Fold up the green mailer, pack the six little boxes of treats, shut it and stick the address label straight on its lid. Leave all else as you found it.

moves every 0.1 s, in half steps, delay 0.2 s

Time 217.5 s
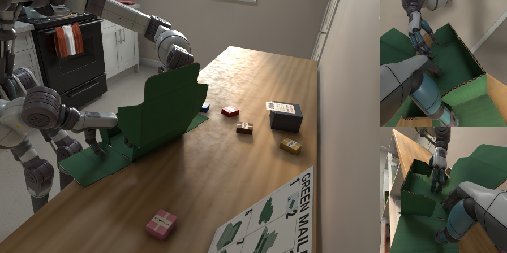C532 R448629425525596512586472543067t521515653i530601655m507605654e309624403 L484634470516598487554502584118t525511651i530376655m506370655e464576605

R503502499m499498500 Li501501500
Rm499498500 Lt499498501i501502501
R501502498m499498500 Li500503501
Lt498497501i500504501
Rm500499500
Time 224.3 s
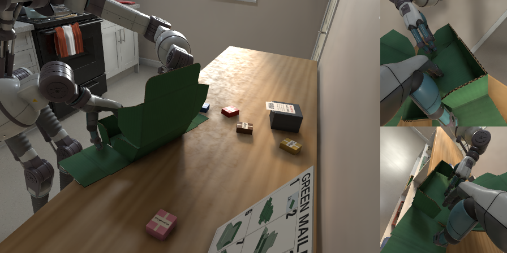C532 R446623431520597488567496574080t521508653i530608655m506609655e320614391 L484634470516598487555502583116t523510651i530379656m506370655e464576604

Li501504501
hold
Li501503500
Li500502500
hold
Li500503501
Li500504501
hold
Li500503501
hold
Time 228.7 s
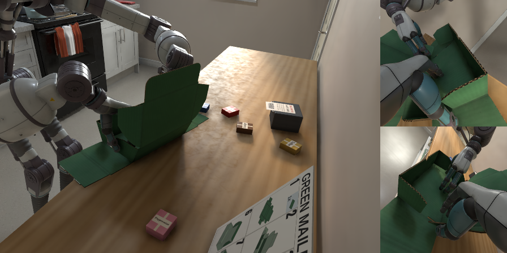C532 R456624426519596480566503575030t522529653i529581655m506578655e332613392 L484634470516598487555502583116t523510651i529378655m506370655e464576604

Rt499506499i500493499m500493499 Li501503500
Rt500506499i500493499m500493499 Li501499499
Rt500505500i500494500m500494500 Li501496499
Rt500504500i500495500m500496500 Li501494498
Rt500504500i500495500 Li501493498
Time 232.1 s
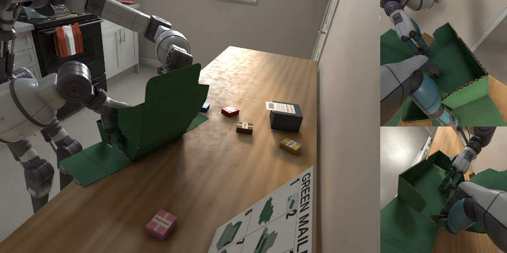C532 R457624426519596480566503575000t521545653i529562654m506563654e332613392 L484634469517598488555501584119t523510651i530372654m506369655e464576604

hold
hold
Li501497499
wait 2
Li500499500
Lt502499500
Li500501500
hold
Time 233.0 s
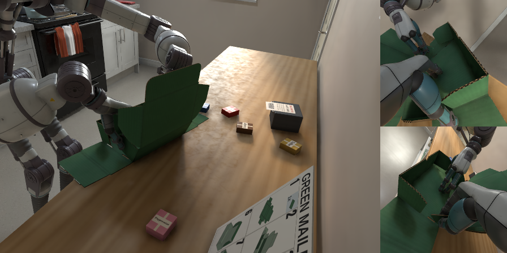C532 R457624426519596480566503575000t521545653i529562654m506563654e332613392 L484634470517598488555500584119t523510651i530368653m506369655e464576604

Li500502501m500501500
hold
Li500502501
Li500502501
Li500502501
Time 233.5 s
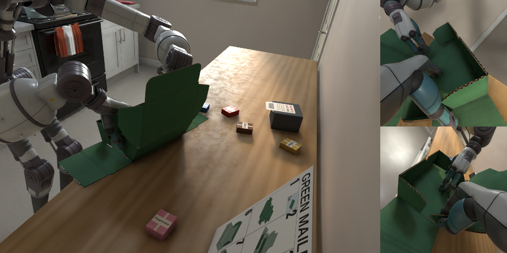C532 R457624426519596480566503575000t521545653i528562654m506563654e332613392 L484634470517598488555500584119t523510651i530370653m506370654e464576604

hold
hold
Li500502501
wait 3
R500504500507500504500
R498504499517498507500
R496506498521498507500
R497508501521498507500
R496510503522500510500
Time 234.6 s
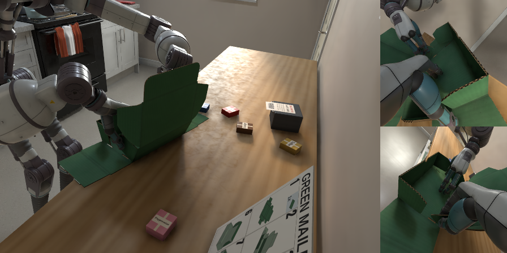C532 R456624426517598487565499576000t521545653i528562654m506563654e331613392 L484634470517598488555501584119t523510651i530370653m506370654e464576604

R497510501522500510500
R497512501522500510500
R497514501522500510500 Li499502501
R497514501524500511500
R497516501524500511500
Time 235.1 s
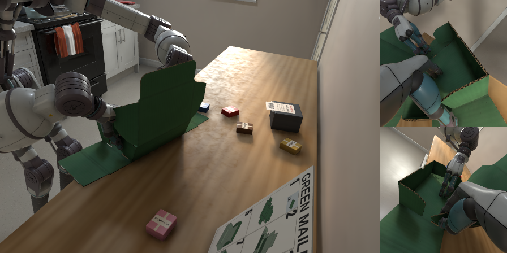C532 R455625427511599506565489575000t520545652i528561654m506563654e332614393 L484634470517598488555501584119t523510651i530370653m506370654e464576604

R497518501524502511500
R497518501524502511500
R496518503523502513500
R498518504520502513500
R498518504519500515500 Li500499500
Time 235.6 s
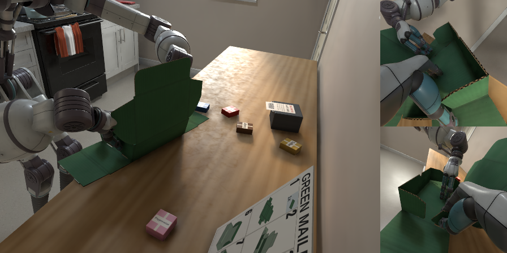C532 R453627428503596527567478571000t519546652i528562654m506563654e332617396 L484634470517598488555501584119t523511651i529372654m506370654e464576604

R499518502516500516500
hold
Rt508529488
R500514504504500505500
hold
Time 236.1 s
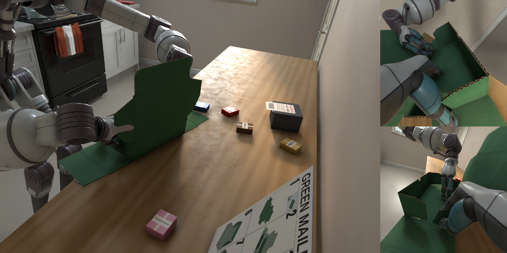C532 R453628428497594535568477569000t518546652i528562654m506564654e334617397 L484634470517598488555501584119t523510651i530370653m506370654e464576604

Li501500500
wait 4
Rt509529488 Li500501500
hold
hold
hold
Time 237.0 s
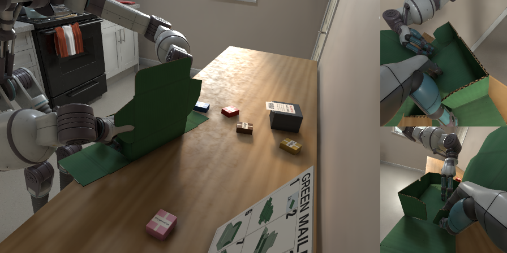C532 R453628428496593536569476569000t519546652i528563654m506564654e334617397 L484634470517598488555501584119t523510651i530370653m506370654e464576604

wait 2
Rt510529488
Lt503499501i499502501
Li499504501
Li499505501
Li500506501
Li500506502
Li500509503
Li500510503
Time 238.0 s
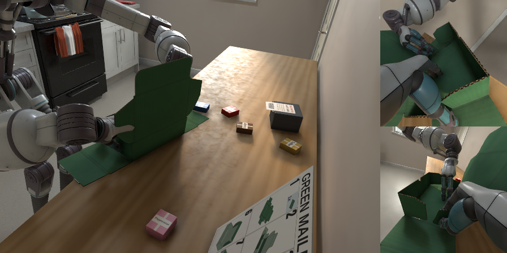C532 R453628428496593536569476569000t519546652i528563654m506564654e334617397 L484634469517598488555501584119t523511651i529373654m506370654e464576604

Rt511529488 Li501508502
Lt503498500i501508501
Li501507501
Li501507502
Li501508502
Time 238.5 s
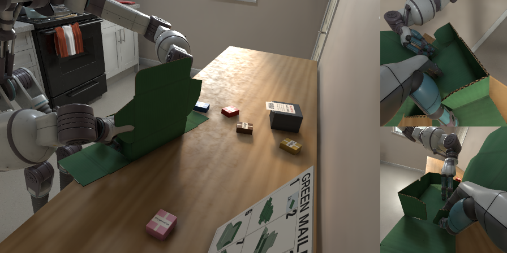C532 R453628428496593536569476569000t519546652i528563654m506564654e334617397 L484634470516598487555502584117t523511651i529376655m506370654e464576604

hold
Li501509502
Li501509502
Rt512529488 Li501510502
R499512502509500505500
R500512500515502506500
R498512499521504507500
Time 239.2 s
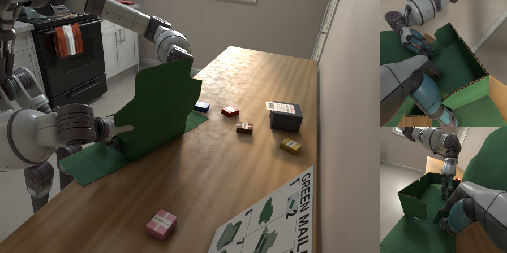C532 R453628428496593537569476569000t520546652i528563654m506564654e334617397 L484634470516598486555502584116t523511651i530378655m506370654e464576604

R497514501524506506500 Li500510502
R496514503524506506500
R496514503522506505500t512529488i500476489
R497514501518504505500
hold
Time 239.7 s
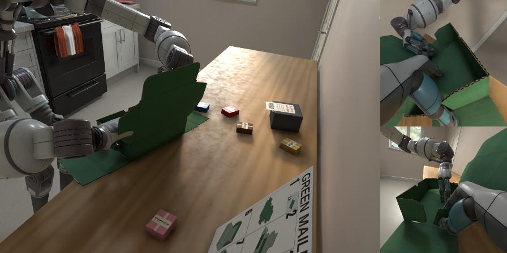C532 R453627428496585552572466561000t520546652i529564655m506564654e333620400 L484634470516598486555503583116t523511651i530379656m506370654e464576604

R498514504510502503500 Li500508502
hold
Li500507501
hold
Rt513529488i499477489m501487493 Li500505501
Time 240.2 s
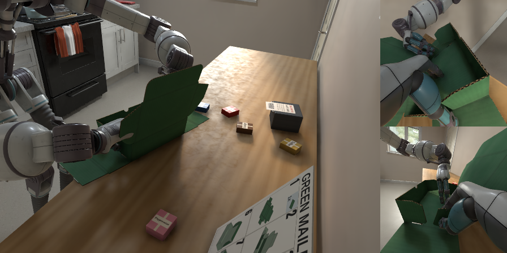C532 R453627428495585553573467560000t520546652i529564655m506564654e334620400 L484634470516598486555503583116t523511651i530380656m506370654e464576604

Li500505501
hold
Rt513529488i499476489
Li500504501
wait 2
Li500504500
Li500503500
hold
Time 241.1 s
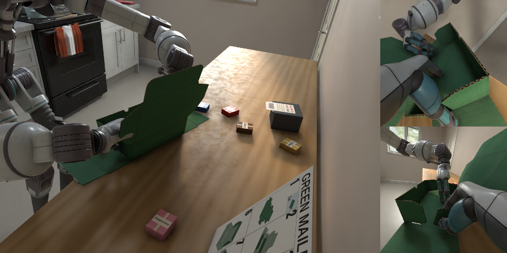C532 R453628428495585553573467560000t520546652i529564655m506564654e334620400 L484634470516598486555503583115t523510651i530379656m506370654e464576604

hold
Li500504501
Rt514529488 Li500505501
hold
Li500506501
hold
Li500507502
hold
Li500508502
Li500507501
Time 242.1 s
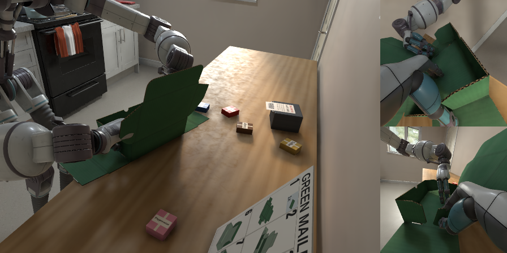C532 R453628428495585553573467560000t520546652i529564655m506564654e334620400 L484634470516598486555503583115t523510651i530379656m506370654e464576604

hold
Li500506501
Li500507501
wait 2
Li500506501
Li500507502
Rt515529488i499475488
Li499508502
Li499507501
Li499506501
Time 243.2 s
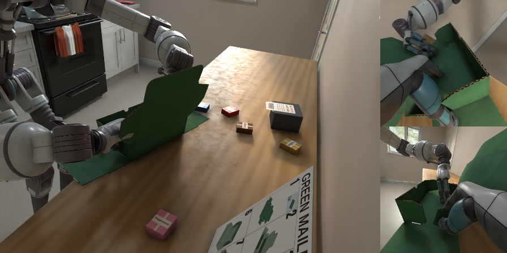C532 R453628428495585553573467560000t521546652i530563655m506564654e333620400 L484634470516598486555503583115t523511651i530380656m506370654e464576604

R497510505499500497500 Li500505501
R496510507489500491500 Li500504501
R498508508482500488500
R499504506480500487500 Li500503500
R499502506477498487500 Li500502500
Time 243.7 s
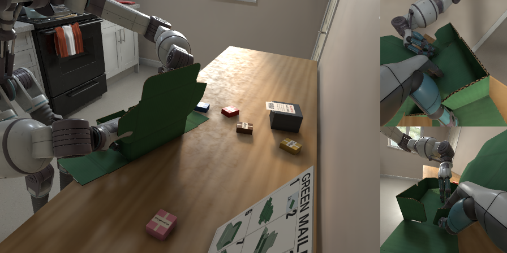C532 R453628429499590544571469564000t522546652i530563655m506564654e331620399 L484634470516598486555503583115t523510651i530380656m506370654e464576604

R500500504477498487500 Li500502500
R500498504475498486500 Li500503501
R498498504475500486500 Li500504501
R499498502482500490500 Li500503501
Rt510529488
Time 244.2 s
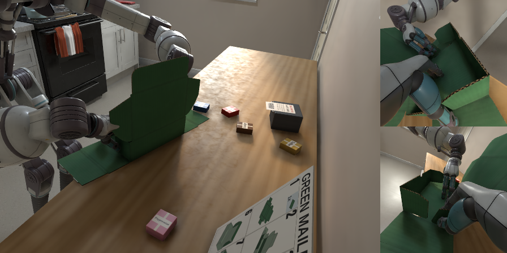C532 R453629429510597523566477571000t525546652i530562655m506563655e328618397 L484634470516598486555503583115t523510651i530379656m506370654e464576604

Li499502500
hold
Li499501500
Li499503501
Rt508529488
Li500502500
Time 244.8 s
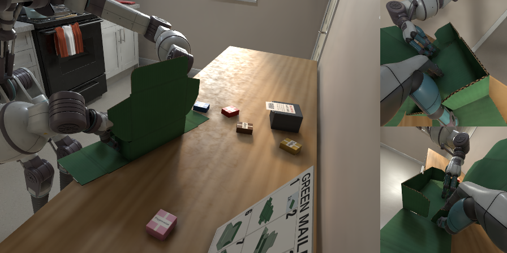C532 R453628429511597520566478572000t525545653i530562655m506563655e327618397 L484634470516598487555502583115t523510651i530379656m506370654e464576604

hold
Li500501500
Li500503501
Li499504501
Rt507528488 Li499503501
hold
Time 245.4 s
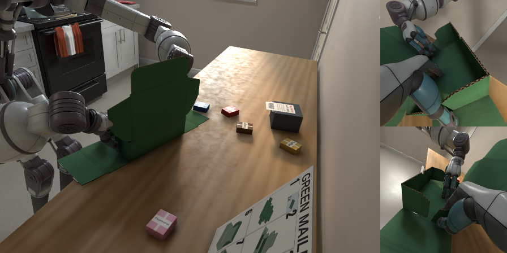C532 R453628429511597520566477572000t525545652i530562654m506563655e327618397 L484634470516598487555502583115t523510651i529379656m506370654e464576604

Li500502500
hold
Li500501500
hold
Li500502500
Rt506528488m501487492 Li500504501
Li500505501
Li500506502
Rm503488493
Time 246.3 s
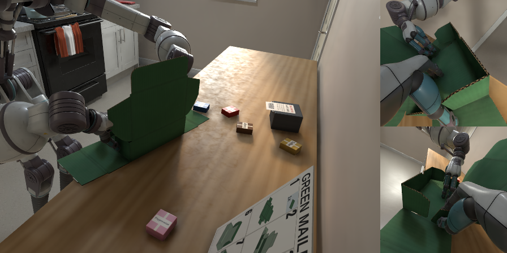C532 R452628429511597520566477572000t524545652i530562654m504563654e327618397 L484634470516598487555502583115t523510651i530378655m506370654e464576604

Li500504501
Rt505528489 Li500503500
Li500502500
Rm501486492 Li500502500
Li500504501
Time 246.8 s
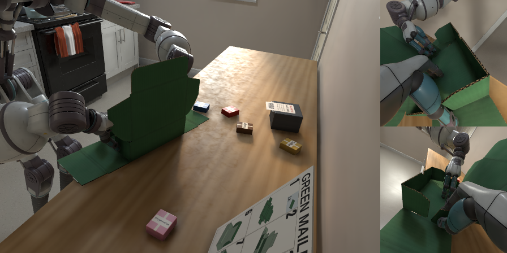C532 R452628429511597520566478572000t524545653i530562654m506563654e327618397 L484634470516598486555503583115t523510651i530379656m506370654e464576604

hold
Li500505501
Li500504501
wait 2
Li500503500
hold
Li500504501
Rt504528489 Li499507502
hold
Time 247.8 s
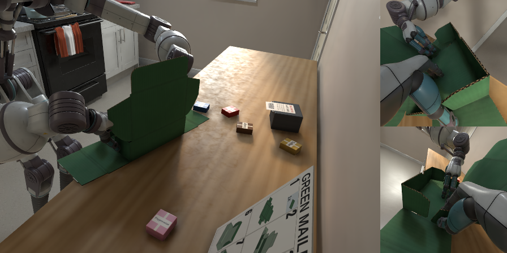C532 R452628429511597520566478572000t524545653i530562654m507563654e327618397 L484634470516598487555502583116t523510651i530378655m506370654e464576604

Li500504501
hold
Li500503500
hold
Li500503500
Rt503528489 Li500505502
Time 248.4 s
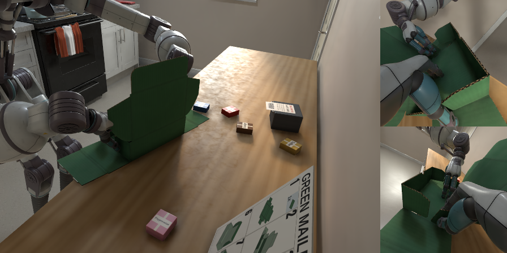C532 R452628429511597520566478572000t524545653i530562654m507563654e327618397 L484634470516598487555502583116t523510651i529379655m506370654e464576604

Li500507502
Li500504501
Li500503500
Li500502500
Li500501500
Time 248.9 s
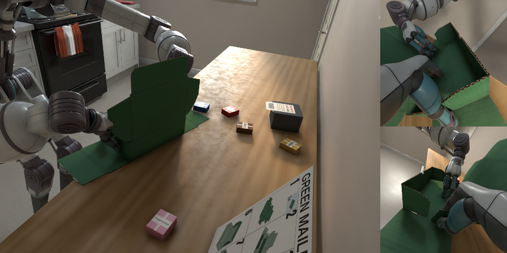C532 R452628429511597520566478572000t524545653i530562654m507563654e327618397 L484634470516598486555503583115t523510651i529379656m506370654e464576604

Li500503501
hold
Li500502500
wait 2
Rt502528489i498478489m500486491 Li500504501
Li500506502
Rt501521492i498483492m500489493
R495500497500502500500t500507498i499494498m500496498 Li500504501
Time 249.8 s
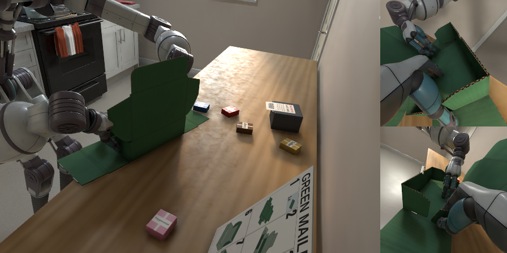C532 R452628429511597520566478572000t524545653i530562654m507563654e327618397 L484634470516598487555502583115t523510651i529379655m506370654e464576604

R489500496500504500500t499500500i497501500m501500500 Li500502500
R488494498497506496500m501501500
R488484500494506494500t501500500i499501500e478504502 Li500501500
R486468504495504493500i500501500m500499499 Li500502501
R486456504497504489500t502498500i500504500m500501499 Li500503501
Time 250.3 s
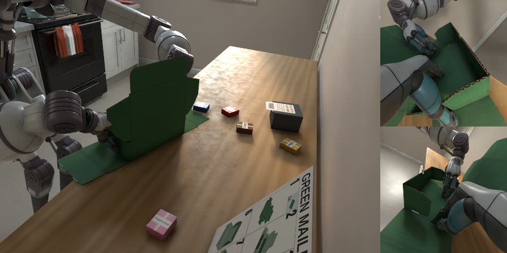C532 R451627428513597519568477570002t522542653i530563655m508566656e323618396 L484634470516598486555502583115t523510651i530379656m506370654e464576604

R479450500501506489500t501494499i500511500m499508499 Li500502500
R472448494507510488500t500490499i500517501m499512499 Li500501500
R458460481509512487500t498489500i500515500m499515499 Li500501500
R442474468512512486500t498490501i499512500m499512500
R428492456515514485500t499490501i499510500m499511501e391514529
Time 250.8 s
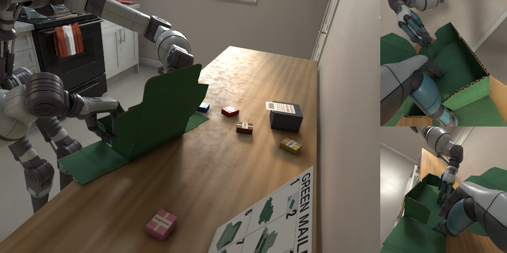C532 R445615428525595518570470565022t523534653i530577655m507576654e313618395 L484634470516598487555502583115t523510651i530378656m506370654e464576604

R421506449518516485500t499490500i500511500m500510500
R419522448519518483500t500489500i500511500m500510500 Li500502500
R421534449519518483500t500489500i500511500m500510500
R422550448517518482500t500489500i500510500m500511500e403538602
R423562444515516481500t500489500i500510500m500511500 Li500503501
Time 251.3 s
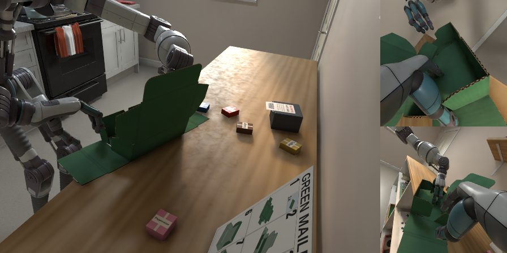C532 R423615416544586527572449547059t522516653i530596655m506596654e282623409 L484634470516598487555502583115t523510651i530378655m506370654e464576604

R428576444513516480500t500489500i500511500m500511500
R433584447512516479500t500489500i500511500m500511500 Li500504501
R442592452510516478500t500489500i500511500m500511500 Li500505501
R452598458510514478500t500489500i500510500m500511500 Li500506501
R465600467510514478500t500490499i500510500m500510500 Li500506502
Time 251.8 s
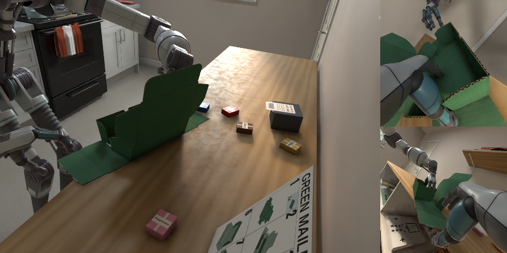C532 R406631403562573529566431531091t521500654i530612655m506612655e267633439 L484634470516598487555502583115t523510651i529378655m506370654e464576604

R477602480508512482500t500492498m500510500 Li500507502
R491594495507510483500i500509499m500510500 Li500505501
R505582507505508487500 Li500503500
R519560520505506491500
R528536529503502495500e515510522 Li500502500
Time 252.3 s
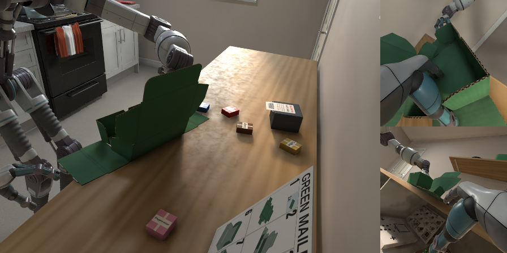C532 R400656398579556526553417518119t521487652i530629654m506630655e274642459 L484634470516598486555503583115t523511651i529379656m506370654e464576604

R522516521502500496500 Li500504501
hold
Re493498496 Li500505501
Li501504501
hold
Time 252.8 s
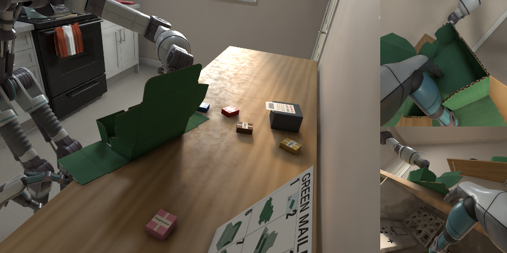C532 R404661402581552526550415516119t521486652i530630653m506630655e277643462 L484634470516598486555502583115t523510651i529379656m506370654e464576604

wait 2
Li500503501
R501502498
Li500503500
Li500502500
hold
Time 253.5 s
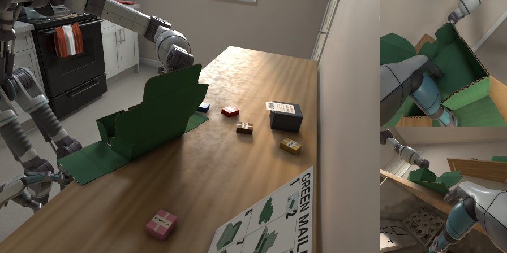C532 R404661402581553526550415516119t521486652i530630653m506630655e276643462 L484634470516598487555502584115t523510651i530379656m506370654e464576604

Li500503501
hold
hold
Li501502500
hold
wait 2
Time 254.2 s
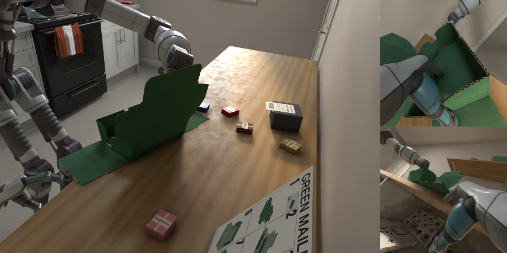C532 R404661402581553526550415516119t521486652i530630653m506630655e276643462 L484634470516598487555502584115t523510651i530378655m506370654e464576604

hold
Li500503501
Li500504501
hold
Li500506501
hold
Li500507502
Li500507502
Li500506501
Li500504501
Li500504500
Li500503501
hold
Li501503501
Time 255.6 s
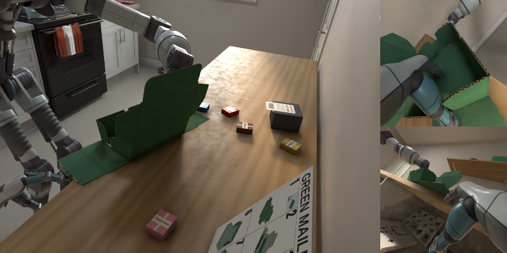C532 R404661402581553526550415516119t521486652i530630653m506630655e276643462 L484634470516598486555503583115t523510651i529379656m506370654e464576604

Li501502500
Li501501500
Li501500500
hold
hold
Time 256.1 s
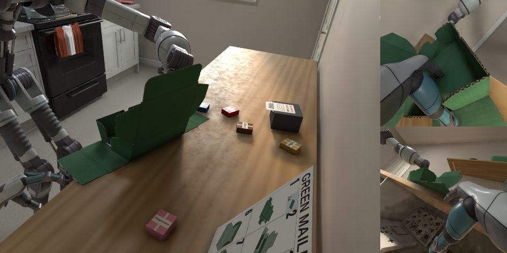C532 R404661402581553526550415516119t521486652i530630653m506630655e276643462 L484634470516598487555502584115t523510651i530378656m506370654e464576604

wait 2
R509492509 Li500500499
R517482519 Li500499499
R515474515
R508470507
R505460503499498502500 Li500502501
R507452504498496504500 Li500503501
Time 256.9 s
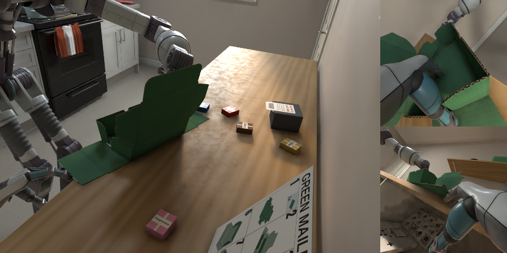C532 R406656404581553526550415516119t521486652i530630653m506630655e276643463 L484634470516598487555502584115t523510651i530378655m506370654e464576604

R511442506497492505500
R515440506497492505500 Li501504501
R513460505
hold
R502500501500498500500 Li500504501
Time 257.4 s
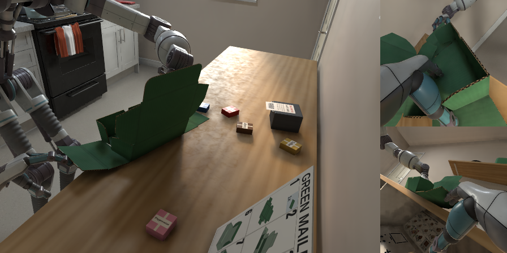C532 R408642406578556529552417520119t521486652i530630653m506630655e273641456 L484634470516598487555502583115t523510651i529378655m506370654e464576604

Rm501500499 Li500505501
Li500506501
R503502499
Li500507502
hold
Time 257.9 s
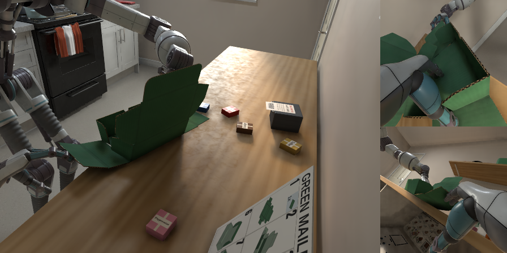C532 R408642406578556530552417520119t521486652i530630653m506629654e273641456 L484634470516598486555503583116t523510651i529379655m506370654e464576604

Rm500502500 Li500506501
Li501504501
Li501504500
R502500501t500506501i500495501m500499500 Li501503500
R511474504498496504500t500510501i500492501m500495500
R524442511498490508500t500512501i500490501m500491500 Li500506502
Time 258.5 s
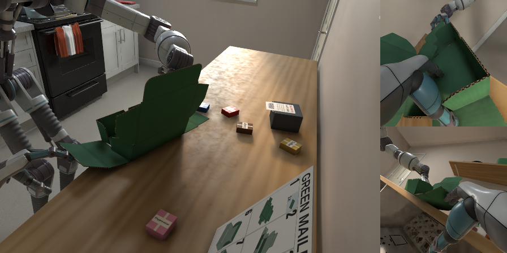C532 R408642406578556530552417520119t521488652i530628654m506630654e273641456 L484634470516598486555503584116t523511651i530379655m506370654e464576604

R536426518496486507500t500511500i500490500m500490500 Li500507502
R540426522497486505500t500510500i500490500m500490500e512482429 Li500506501
R545430530496486507500t500510500i500490500m500490500 Li501504500
R549436531496486507500t500508500i500490500m500490500 Li501503501
R551442535496484507500t500507500i500495500m500490500
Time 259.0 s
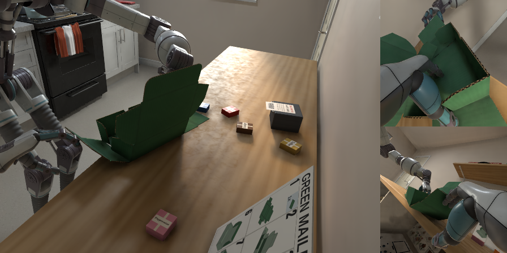C532 R417624411571561536554421528086t521506653i530611655m506614654e275637439 L484634470516598486555503584116t524511651i529379656m506370654e464576604

R557448538495482509500i500496500m500495500 Li501504501
R557456538495480509500t500502500m500500501
R555464537496482507500t500509500i500494500m500498500 Li501503500
R551474535494482506500t500500501i500501500m500498500
R547484531494482506500t500498500 Li500504501
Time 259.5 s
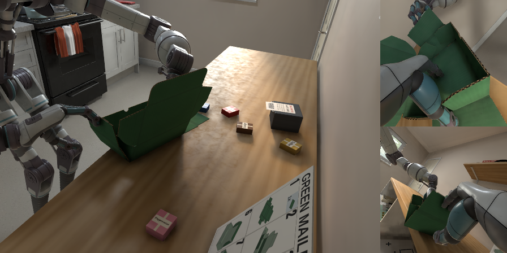C532 R430611422559568544554426541068t521514653i530601655m506606655e289632420 L484634470516598486555503584115t524510651i530379656m506370654e464576604

R531492519497488505500i500505500 Li500506502
Ri500504500
Li500504501
Li500502500
Ri500502500 Li501501500
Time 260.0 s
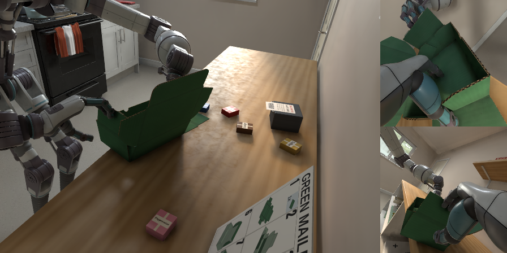C532 R436609426553571547553429547070t521513653i530603655m506604654e297630413 L484634470516598486555502584115t523510651i529380656m506370654e464576604

Li501501500
R504502500 Li501501500
hold
R504502500i500501500
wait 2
Li500502501
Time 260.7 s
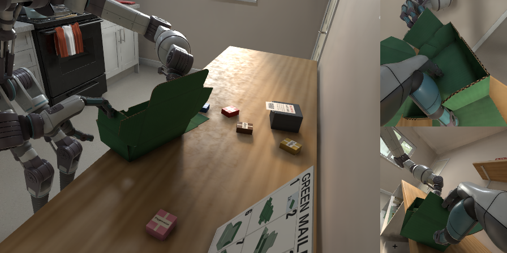C532 R437609426553571547553429547071t521513653i530604655m506604654e297630413 L484634470516598487555502584115t524510651i530378655m506370654e464576604

Ri500500501 Li500503501
Ri500499500
hold
Li501502500
hold
Ri500501500 Li501501500
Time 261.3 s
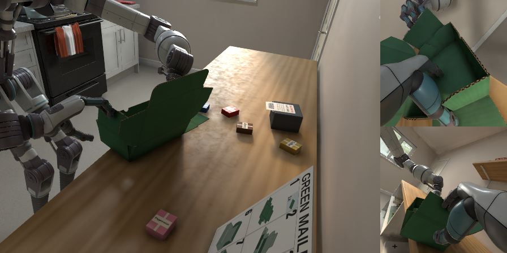C532 R437609426553571547553429547070t521513653i530603655m506604654e297630413 L484634470516598487555502584115t523510651i529379656m506370654e464576604

hold
Li501502501
Li501503501
Li500504501
Li501503500
hold
Li501504501
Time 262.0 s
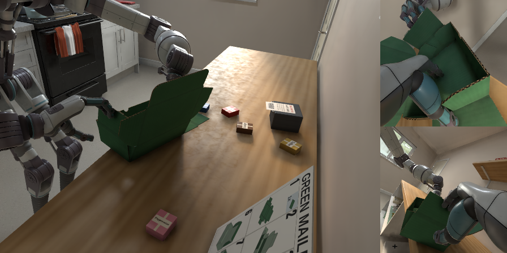C532 R437609426553571547553429547070t521513653i530603655m506604654e297630413 L484634470516598487555502584115t523510651i530379656m506370654e464576604

Li500507502
hold
Li500505501
Ri500501500 Li501504501
hold
